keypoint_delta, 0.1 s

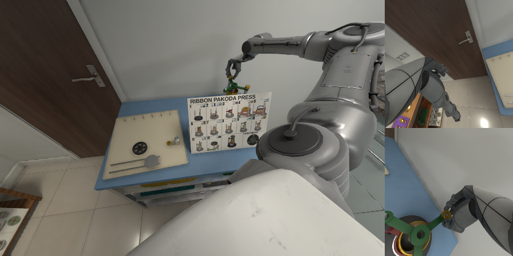R 250 418 768, 1 100 -1, -58 1 81, 20, tips 16 34 134, 26 71 136, 7 68 135, -11 44 68. L -560 176 175, 0 100 0, 57 0 -82, 104, tips 9 10 133, 25 -112 135, 7 -113 135, -11 -113 131. Base. Head -35 50. Camera 641, 0 77 64, 100 0 0

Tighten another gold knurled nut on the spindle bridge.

R500499499480502510513501493t500509498i499492498m499494498r500500498 L500500501500500500500501500 B500500500 E500500
